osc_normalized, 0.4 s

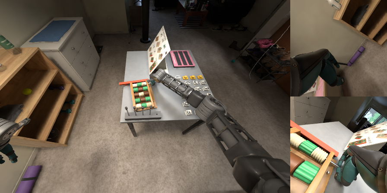R 741 -280 20, 0 3 -100, 99 -16 0, 0, tips 17 36 107, 19 54 108, 7 45 65, -10 42 58. L 427 545 185, -47 16 -87, -28 -96 -2, 21, tips 15 -21 124, 15 -72 125, 7 -44 74, -10 -41 66. Base. Head -20 57. Camera 225 -24 694, 51 -19 -84, -35 -94 0

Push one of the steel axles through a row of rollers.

[0.010, 0.060, 0.001, 0.000, 0.000, 0.000, 1.00, 0.000, 0.000, 0.000, 0.000, 0.000, 0.000, 0.000, 0.000, 0.000, 0.000, 0.000, 0.000, 0.000, 0.000, 0.000, 0.000, 0.000, 0.000, 0.56, 0.000, 0.000, 0.000, 0.000, 0.000, 0.000, 0.000, 0.000, 0.000, 0.000, 0.000, 0.000, 0.000, 0.000, 0.000, 0.000, 0.000]
